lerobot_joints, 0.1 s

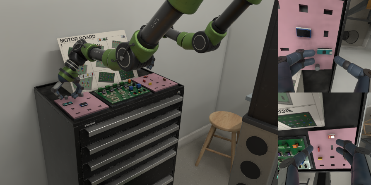R joints 9 30 68 43 -96 94, 650 -227 86, 0 5 -100, -13 -99 -5, 59, tips 0 -39 146, 12 38 147, -12 37 147. L joints -5 34 52 -47 -85 -90, 676 267 44, 1 11 -99, 14 98 11, 44, tips 0 31 129, 12 -30 130, -12 -30 130. Torso joints 827. Base. Camera -286 844 593, 61 -67 -43, -73 -68 3
{"right_j1.pos": 8.9, "right_j2.pos": 29.6, "right_j3.pos": 67.6, "right_j4.pos": 43.3, "right_j5.pos": -96.4, "right_j6.pos": 94.0, "right_grip.pos": 47, "right_thumb_x.pos": 0.0, "right_thumb_y.pos": -38.7, "right_thumb_z.pos": 145.7, "right_index_x.pos": 11.5, "right_index_y.pos": 37.5, "right_index_z.pos": 146.6, "right_middle_x.pos": -11.5, "right_middle_y.pos": 37.4, "right_middle_z.pos": 146.6, "left_j1.pos": -4.7, "left_j2.pos": 34.2, "left_j3.pos": 52.0, "left_j4.pos": -46.5, "left_j5.pos": -85.2, "left_j6.pos": -89.6, "left_grip.pos": 35, "left_thumb_x.pos": 0.0, "left_thumb_y.pos": 30.9, "left_thumb_z.pos": 129.0, "left_index_x.pos": 11.5, "left_index_y.pos": -29.7, "left_index_z.pos": 130.2, "left_middle_x.pos": -11.5, "left_middle_y.pos": -30.0, "left_middle_z.pos": 130.3, "t1.pos": 827.3, "forward.pos": 0.0, "left.pos": 0.0, "turn_left.pos": 0.0}

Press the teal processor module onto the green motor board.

{"right_j1.pos": 11.6, "right_j2.pos": 31.6, "right_j3.pos": 64.5, "right_j4.pos": 44.0, "right_j5.pos": -97.1, "right_j6.pos": 91.0, "right_grip.pos": 48, "right_thumb_x.pos": 0.0, "right_thumb_y.pos": -39.1, "right_thumb_z.pos": 145.7, "right_index_x.pos": 11.5, "right_index_y.pos": 38.0, "right_index_z.pos": 146.9, "right_middle_x.pos": -11.5, "right_middle_y.pos": 37.3, "right_middle_z.pos": 146.7, "left_j1.pos": -4.7, "left_j2.pos": 34.1, "left_j3.pos": 52.2, "left_j4.pos": -46.5, "left_j5.pos": -85.2, "left_j6.pos": -89.6, "left_grip.pos": 35, "left_thumb_x.pos": 0.0, "left_thumb_y.pos": 31.0, "left_thumb_z.pos": 129.0, "left_index_x.pos": 11.5, "left_index_y.pos": -29.3, "left_index_z.pos": 130.3, "left_middle_x.pos": -11.5, "left_middle_y.pos": -30.6, "left_middle_z.pos": 130.5, "t1.pos": 827.3, "forward.pos": 0.2, "left.pos": 0.0, "turn_left.pos": 0.0}
